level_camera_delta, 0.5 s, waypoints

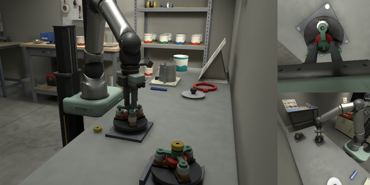R -30 312 834, 0 100 0, 67 0 -74, 29. Base. Camera 1271, 0 30 95, 100 0 0

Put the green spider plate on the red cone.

R500506500500500500515 B500500500
